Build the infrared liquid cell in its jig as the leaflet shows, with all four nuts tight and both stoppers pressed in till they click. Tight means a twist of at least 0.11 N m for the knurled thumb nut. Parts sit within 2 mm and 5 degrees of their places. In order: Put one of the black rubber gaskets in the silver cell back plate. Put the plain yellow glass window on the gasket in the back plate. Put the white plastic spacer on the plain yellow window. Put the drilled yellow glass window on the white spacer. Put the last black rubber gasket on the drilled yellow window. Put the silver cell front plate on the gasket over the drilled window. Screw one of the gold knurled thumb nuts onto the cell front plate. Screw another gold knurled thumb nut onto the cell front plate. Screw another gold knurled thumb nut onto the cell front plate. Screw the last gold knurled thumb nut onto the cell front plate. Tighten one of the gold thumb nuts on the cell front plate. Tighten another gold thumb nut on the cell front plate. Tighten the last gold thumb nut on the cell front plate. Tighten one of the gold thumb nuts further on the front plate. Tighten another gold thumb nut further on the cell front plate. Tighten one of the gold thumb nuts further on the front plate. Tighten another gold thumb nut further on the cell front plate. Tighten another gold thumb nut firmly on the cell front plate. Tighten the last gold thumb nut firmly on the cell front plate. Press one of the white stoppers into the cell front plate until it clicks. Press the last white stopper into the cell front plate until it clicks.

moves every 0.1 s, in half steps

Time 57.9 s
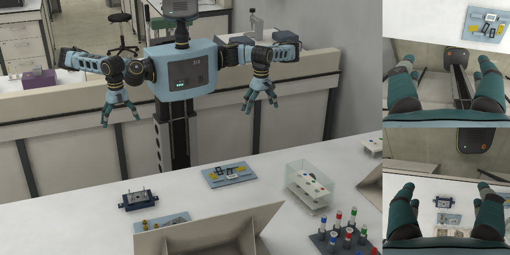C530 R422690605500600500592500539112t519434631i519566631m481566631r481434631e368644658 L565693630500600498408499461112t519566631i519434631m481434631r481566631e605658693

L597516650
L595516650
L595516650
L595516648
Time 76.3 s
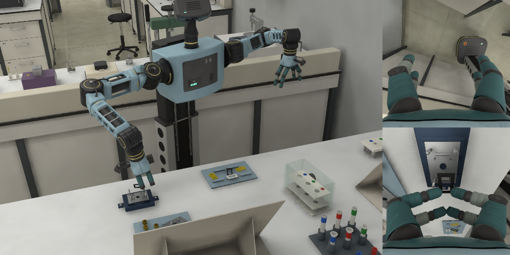C530 R449736558518598506472499596012t519486609i519514609m481508605r481492605e396666616 L610700710500600500419500442112t519566631i519434631m481434631r481566631e590667780

hold
R499498504498500500500
hold
R496500501501500494500
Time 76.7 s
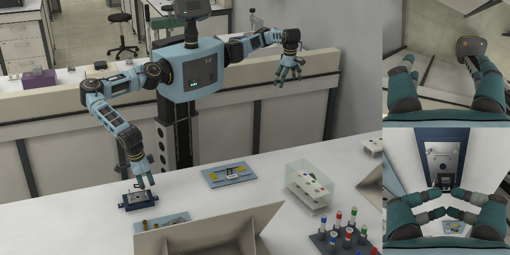C530 R449736558518598506472500596012t519486609i519514609m481508605r481492605e396665616 L610700710500600500419500442112t519566631i519434631m481434631r481566631e590667780

R493506496506500485500
R488514491508502477500
R486524488509502471500
R486530490507502473500
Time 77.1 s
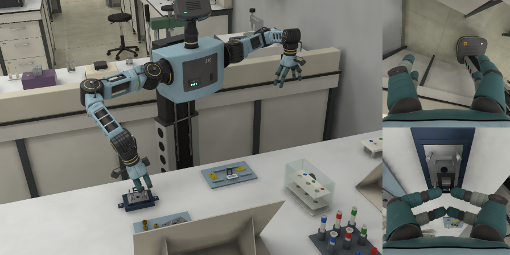C530 R448739557530595510473498596012t519486609i519514609m481508605r481492605e396666616 L610700710500600500419500442112t519566631i519434631m481434631r481566631e590667780

R489532493
R494530499
R498526500
R500520502
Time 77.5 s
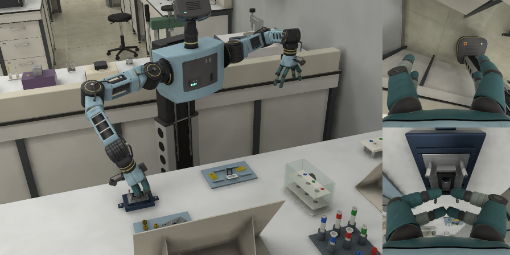C530 R447743556536593511473499596012t519486609i519514609m481508605r481492605e397667615 L610700710500600500419500442112t519566631i519434631m481434631r481566631e590667780

R500518502500500500500
R500514502
hold
Rt500502499i500496498
Rt500500501i500500501
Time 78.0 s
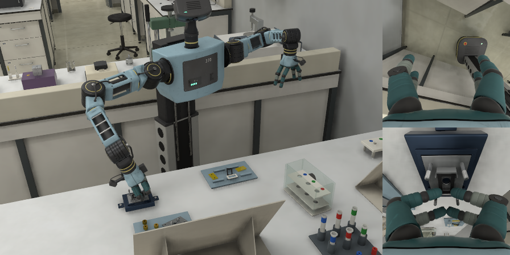C530 R447744556535593511473499596012t519486608i519515608m481508605r481492605e397668615 L610700710500600500419500442112t519566631i519434631m481434631r481566631e590667780

Rt500498501i500502501m500502500r500498500
Rt500496501i500504501m500504500r500496500
hold
hold
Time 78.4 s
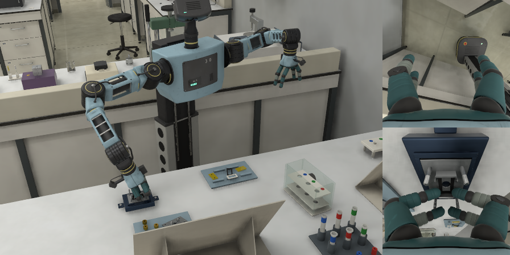C530 R447746556535593511473499596018t519483608i519517609m481511605r481489606e397668615 L610700710500600500419500442112t519566631i519434631m481434631r481566631e590667780

Rt500497501i500503501
Rt500498501
hold
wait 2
R500488502
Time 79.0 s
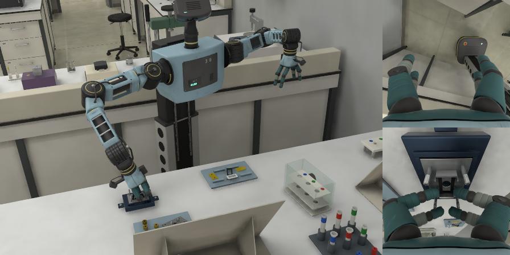C530 R447746556535593511473499596021t519482609i519519609m481512605r481488606e397668615 L610700710500600500419500442112t519566631i519434631m481434631r481566631e590667780

R500472502
R505444505
R516424510t500501500i500499500m500504502r500496502
R553432528500498500500m500505503r500495503
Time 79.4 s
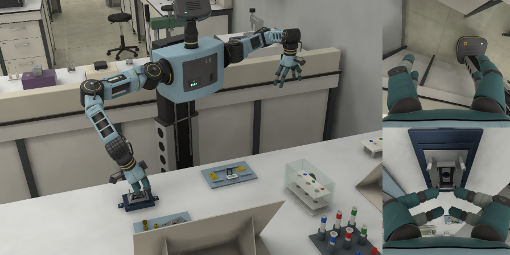C530 R448739556535593511473499596021t519482609i519519609m481512606r481488606e396666616 L610700709500600500419500442112t519566631i519434631m481434631r481566631e590667780

R592456544500496502500m500505503r500495503
R627478561499494504500m500504502r500496502
R646492568499492504500
R653496572499492504500
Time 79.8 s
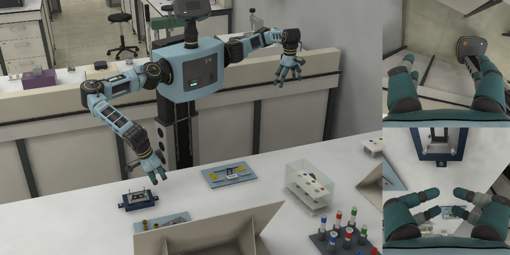C530 R464734564533594511470499595020t519483609i519518609m481517608r481483609e397667614 L610700710500600500419500442112t519566631i519434631m481434631r481566631e590667780

R657498575499492504500e550544449
R657498575497492503500
R658498575497492503500
R656498576497490503500
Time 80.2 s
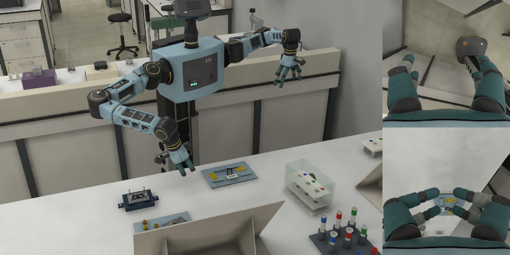C530 R489734575530595512466499594020t519483609i519518609m481518609r481482609e406675606 L610700710500600500419500442112t519566631i519434631m481434631r481566631e590667780

R657498575497490503500
R657498575497492503500
R657498575497492503500
R656498576497492503500
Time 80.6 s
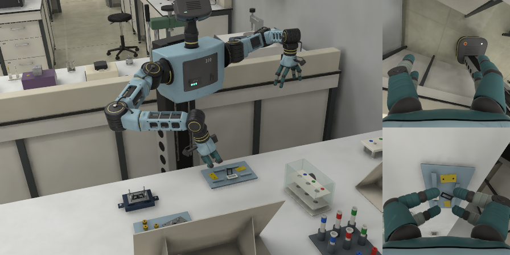C530 R514734587527596512462499592020t519483609i519518609m481518609r481482609e425684597 L610700710500600500419500442112t519566631i519434631m481434631r481566631e590667780

R652502576495492503500
R641512569495492503500
R623526560e627518495
R595540547498496501500e600518505
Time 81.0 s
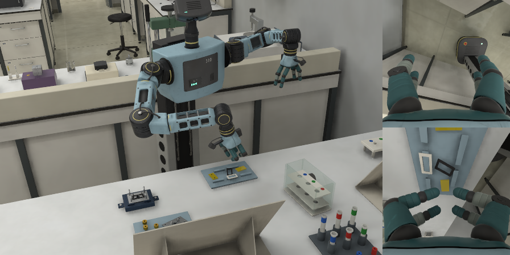C530 R537736598524596512458499591019t519483609i519518609m481518609r481482609e448689594 L610700710500600500419500442112t519566631i519434631m481434631r481566631e590667780

R570548534498496500500
R544544523
R523534514
R509520506
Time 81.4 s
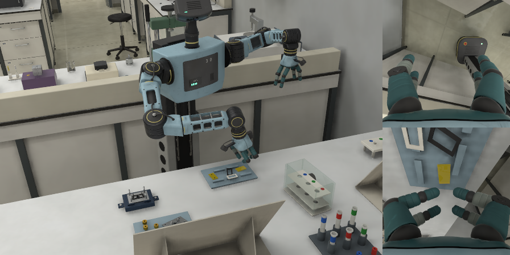C530 R547742603523597512456500590019t519483609i519518609m481518609r481482609e458691595 L610700710500600500419500442112t519566631i519434631m481434631r481566631e590667780

hold
hold
R498502500
hold
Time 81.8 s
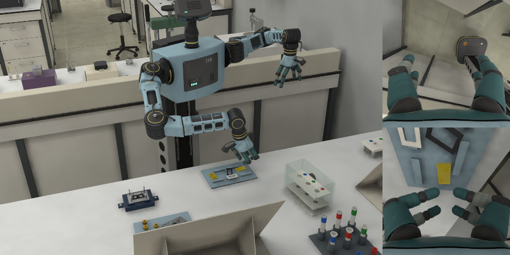C530 R548744603523597512456500590019t519483609i519518609m481518609r481482609e458692596 L610700710500600500419500442112t519566631i519434631m481434631r481566631e590667780

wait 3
R496498499
hold
hold
R496508499i500499500
R496518499
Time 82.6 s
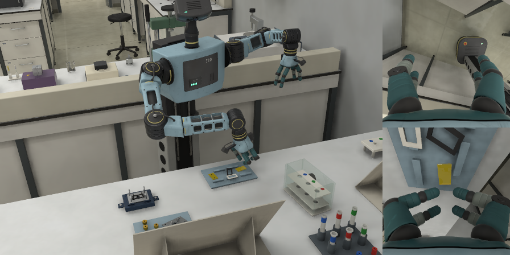C530 R548744603523597511456500590019t519483609i519518609m481518609r481482609e458692596 L610700710500600500419500442112t519566631i519434631m481434631r481566631e590667780

R496528499
R498530501
R498528501
R498522501
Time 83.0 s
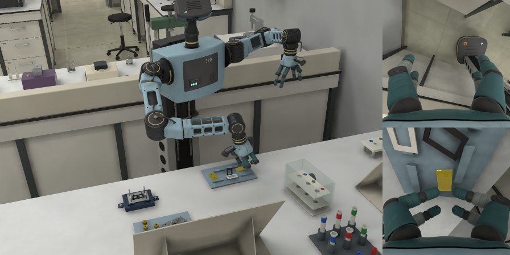C530 R548749603523597512456500590019t519483609i519517609m481518609r481482609e458694596 L610700710500600500419500442112t519566631i519434631m481434631r481566631e590667780

R498514500
hold
hold
hold
Rt500505500i500495500m500495500r500505500
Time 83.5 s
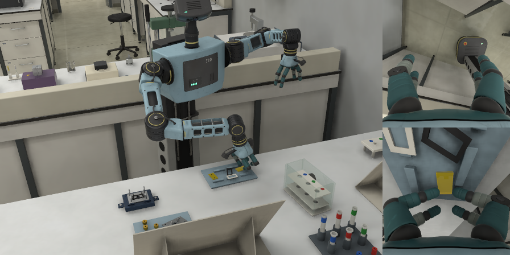C530 R548750603523597511456500590019t519483609i519517609m481518609r481482609e458694597 L610700710500600500419500442112t519566631i519434631m481434631r481566631e590667780

hold
Rt500505500i500495500
Rt500501500i500499500m500499500r500501500
Rt500502498i500497497m500499499r500502499
Rt500503497i500494495m500496497r500504497
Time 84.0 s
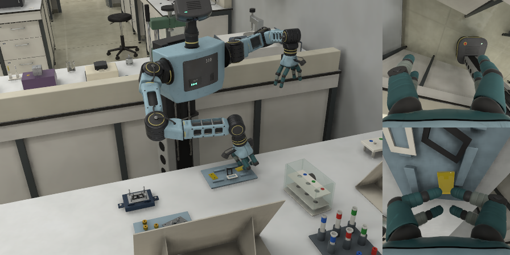C530 R548750603523597511456500590012t519486609i519514610m481513608r481487608e458694597 L610700710500600500419500442112t519566631i519434631m481434631r481566631e590667780

Rt500504497i500493495m500495497
Rt500504497r500504497
Rt500505497i500492496
hold
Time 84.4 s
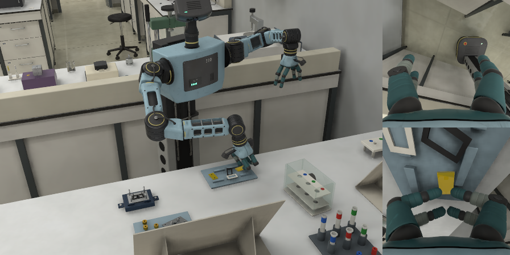C530 R548750603523597511456500590012t519486609i519514609m481509606r481491605e458694597 L610700710500600500419500442112t519566631i519434631m481434631r481566631e590667780

Ri500492495r500501500
hold
hold
R498488501
R494472500
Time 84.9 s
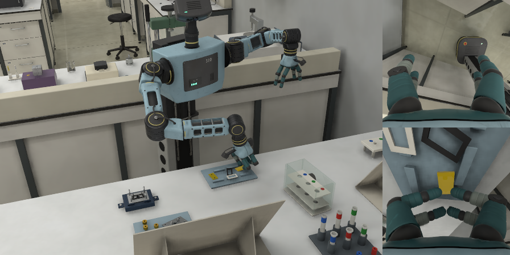C530 R548750603523597511456500590012t519486609i519514610m481509606r481492605e458694597 L610700710500600500419500442112t519566631i519434631m481434631r481566631e590667780

R483448494
R465430485500502500500
R433422471
R403428459500504502500
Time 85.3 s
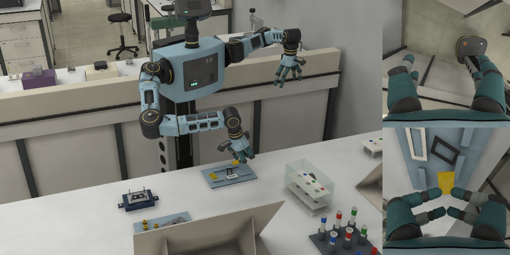C530 R542739600524597511457500590012t519486609i519514610m481508606r481492605e454691595 L610700710500600500419500442112t519566631i519434631m481434631r481566631e590667780

R375446446500506500500
R358466440500506500500
R349484435502508500500
R346492432501508502500
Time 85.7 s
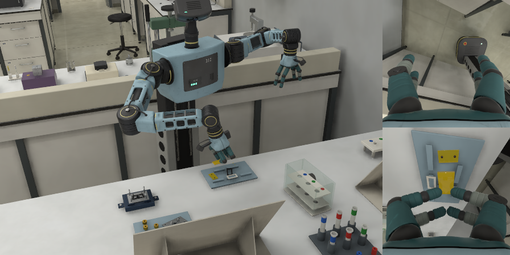C530 R521734590525596510460501592012t519486609i519514610m481508606r481492605e434686595 L610700710500600500419500442112t519566631i519434631m481434631r481566631e590667780

R342498431501508502500
R342500431501508502500
R342500431500508502500
R342500431500508502500
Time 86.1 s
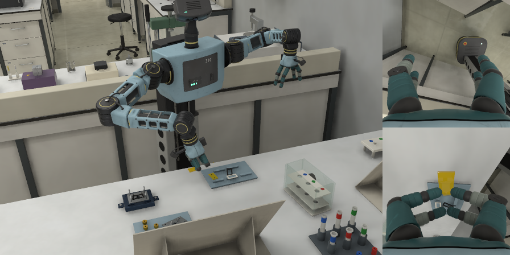C530 R496734579525596509465500594012t519486609i519514610m481508606r481492605e414679602 L610700710500600500419500442112t519566631i519434631m481434631r481566631e590667780

R342498431500508500500
R344498432500510500500
R346498432500510500500
R350498433500510502500
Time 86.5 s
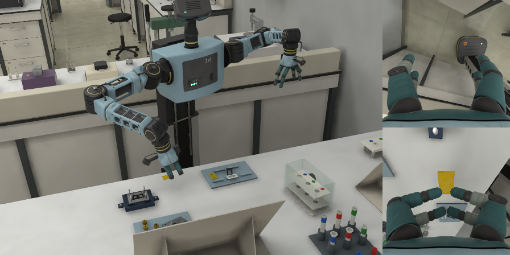C530 R472734568526596508469500595012t519486609i519514610m481508606r481492605e401670611 L610700710500600500419500442112t519566631i519434631m481434631r481566631e590667780

R359502438500508502500
R374506445500506502500
R393510457500504502500
R416514466500504502500
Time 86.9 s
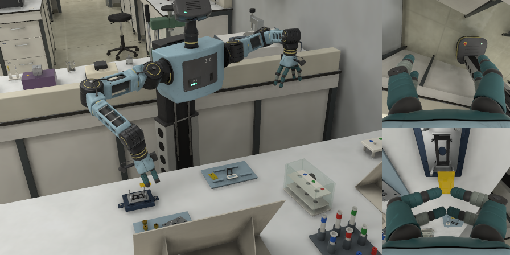C530 R452735559526596507472500596012t519486609i519514610m481508606r481492605e396665616 L610700710500600500419500442112t519566631i519434631m481434631r481566631e590667780

R440514477
R460512486
hold
R490504498
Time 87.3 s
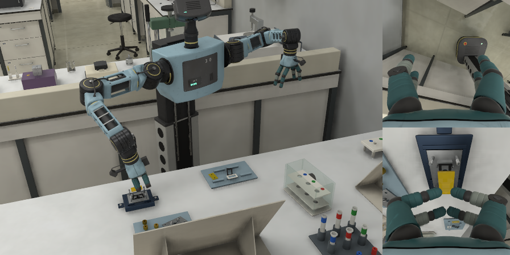C530 R446737556525596507473500596012t519486609i519514610m481508606r481492605e396665616 L610700709500600500419500442112t519566631i519434631m481434631r481566631e590667780

hold
hold
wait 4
R501498504
hold
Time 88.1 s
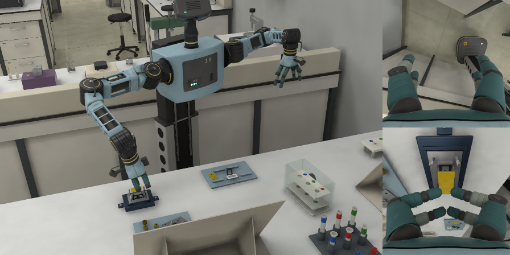C530 R446737556525597507473500596012t519486609i519514610m481508606r481492605e396665616 L610700709500600500419500442112t519566631i519434631m481434631r481566631e590667780

hold
hold
R502508500501500504500
R504518499500500508500t500504498i500491494
R504526499500500508500
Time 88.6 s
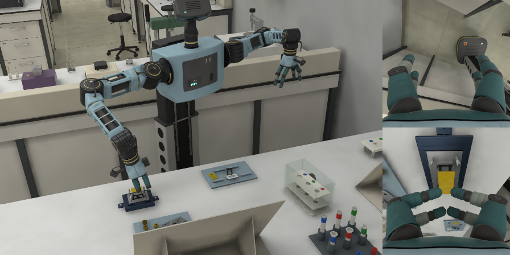C530 R446738556523597507473499596012t519486609i519514610m481508606r481492605e396666616 L610700710500600500419500442112t519566631i519434631m481434631r481566631e590667780

R502530500500498506500
R500528502
R500524502
R500518502
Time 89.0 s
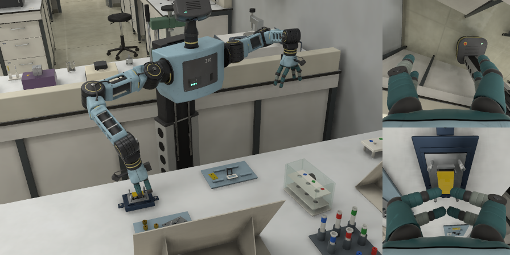C530 R447743556521598508473498596012t519486610i519514609m481508606r481492605e397668614 L610700710500600500419500442112t519566631i519434631m481434631r481566631e590667780

R500516502
hold
Rt500504498i500494495
Rt500501500i500498498
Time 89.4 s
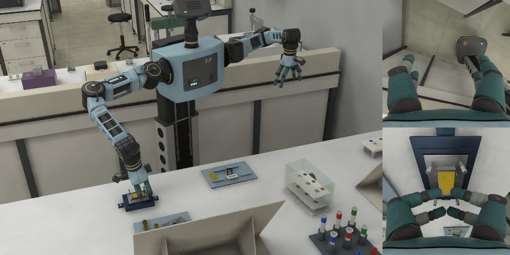C530 R447744556520598507473498596012t519486609i519514609m481508606r481492605e398668614 L610700710500600500419500442112t519566631i519434631m481434631r481566631e590667780

Rt500499501i500501500m500501500r500499500
Rt500496501i500503500m500503500r500497500
Rt500495501i500504500m500504500r500496500
hold
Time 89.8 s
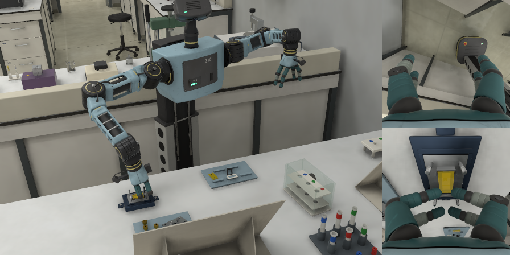C530 R447745556520598507473498596014t519485608i519515608m481511606r481489605e398668614 L610700710500600500419500442112t519566631i519434631m481434631r481566631e590667780

Rt500495502
Rt500495502i500503502
Rt500495503i500501501
Rt500495503
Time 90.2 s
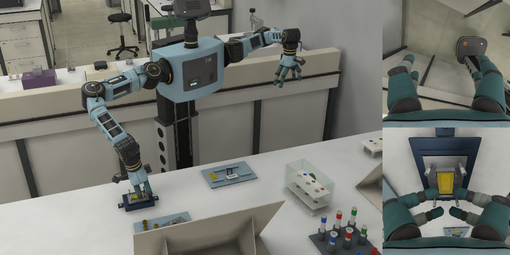C530 R447745556521598508473498596022t519480610i519518610m481512606r481488606e398668614 L610700710500600500419500442112t519566631i519434631m481434631r481566631e590667780

Rt500499501i500499500m500502501r500497501
Rt500502499m500504502r500496502
Rt500503499m500504503r500496503
Rm500503502
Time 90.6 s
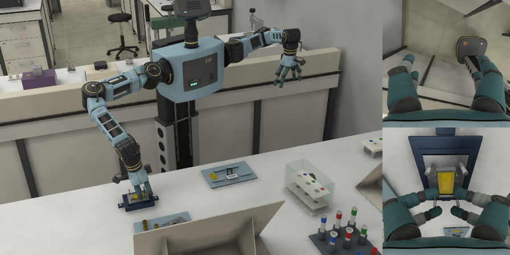C530 R447745556521598508473498596020t519481610i519518609m481516608r481485608e398668614 L610700710500600500419500442112t519566631i519434631m481434631r481566631e590667780

hold
R500498502m500501501r500499501
R500488502
R500472502
R507448506r500499500
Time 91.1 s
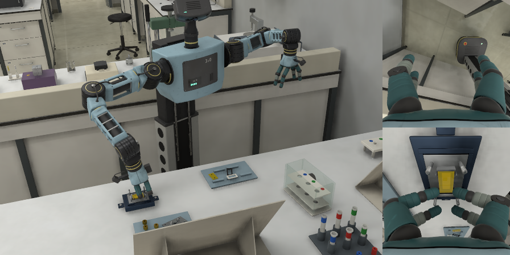C530 R447744556521598508473498596019t519482610i519517609m481517609r481484609e397668614 L610700709500600500419500442112t519566631i519434631m481434631r481566631e590667780

R522432510t500499499i500501499m500502500r500498500
R559440521
R598462535
R631482545500500498500i500501500
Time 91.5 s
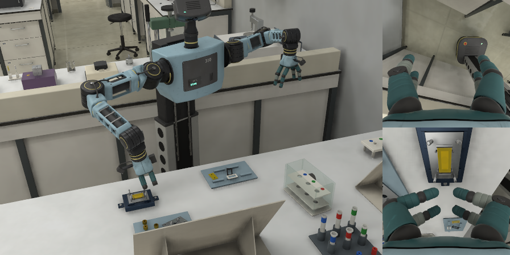C530 R454735558520598508473498596021t519481609i519518609m481518609r481482609e397667614 L610700710500600500419500442112t519566631i519434631m481434631r481566631e590667780

R648492550r500499500
R656496554499498496500e552540451
R658496554
R659496555499498496500
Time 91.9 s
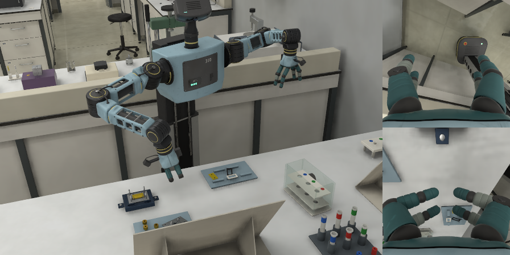C530 R478734566521597507472499596021t519481609i519519609m481519609r481481609e405673607 L610700709500600500419500442112t519566631i519434631m481434631r481566631e590667780

R659496557
R659498557
R659498555499500496500t500499500i500501500m500501500r500499500
R658498554
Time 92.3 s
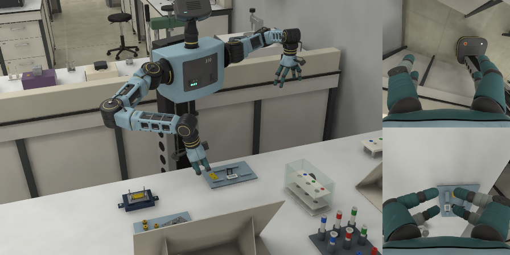C530 R503734575522597508472499596022t519481609i519519609m481519609r481481609e420681599 L610700710500600500419500442112t519566631i519434631m481434631r481566631e590667780

R656500554499498496500
R640510550499498496500
R623520545
R596534537
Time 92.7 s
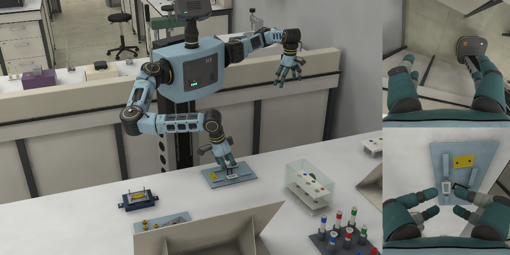C530 R527735583523597508471499596023t519480609i519520609m481520609r481480609e439687594 L610700710500600500419500442112t519566631i519434631m481434631r481566631e590667780

R571542528
R545538518
R526530511
R511518505
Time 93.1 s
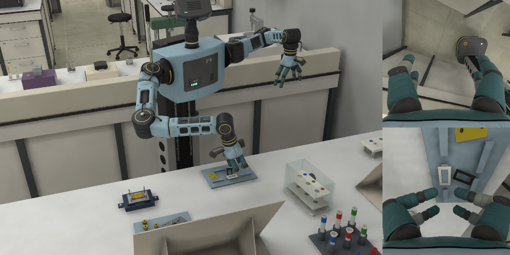C530 R537741586524597508471500596023t519480609i519520609m481520609r481480609e448690594 L610700710500600500419500442112t519566631i519434631m481434631r481566631e590667780

hold
hold
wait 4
R496500499
R494500499
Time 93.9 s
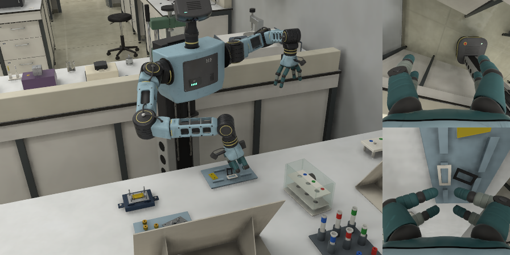C530 R537742587524597507471500596023t519480609i519520609m481520609r481480609e448691594 L610700710500600500419500442112t519566631i519434631m481434631r481566631e590667780

hold
hold
hold
hold
R500508500500500498500t500501499i500498499m500498499r500502499
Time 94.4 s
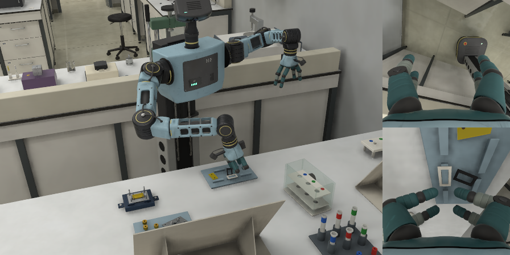C530 R537743586524597507471500596023t519480609i519520609m481520609r481480609e448691594 L610700710500600500419500442112t519566631i519434631m481434631r481566631e590667780

R500516500t500503499i500496498m500495498r500504498
R500526500t500501500i500499500m500499500r500501500
R500530500t500502500i500497499m500497499r500503499
R500528500t500499501i500501501m500502501r500499501
